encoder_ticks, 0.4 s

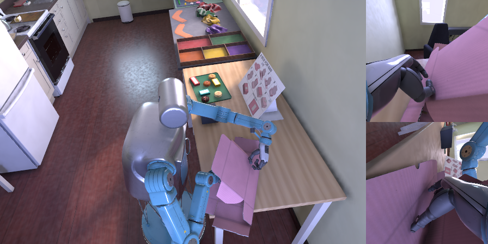R joints 29 32 -61 138 9 -68 -24, 375 -23 12, 63 -2 -77, 5 100 1, 70, tips 14 -11 123, 16 105 124, 6 44 74. L joints 66 18 -48 67 99 -85 -19, 492 33 68, -61 -24 -75, -37 93 1, 2, tips 19 -35 106, 18 -60 108, 6 -43 75. Torso joints 233. Base. Camera 315 -747 1166, -14 70 -70, 99 10 -9
2377,2407,1351,3622,2149,1273,1777,70,14,-11,123,16,105,124,6,44,74,2799,2254,1497,2812,3175,1075,1837,2,19,-35,106,18,-60,108,6,-43,75,233,0,0,2048

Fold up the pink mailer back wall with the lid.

2386,2405,1359,3608,2187,1257,1786,48,30,3,126,22,90,128,6,44,75,2897,2206,1514,2562,3139,1079,1712,3,18,-33,106,18,-60,108,6,-43,75,232,0,0,2048
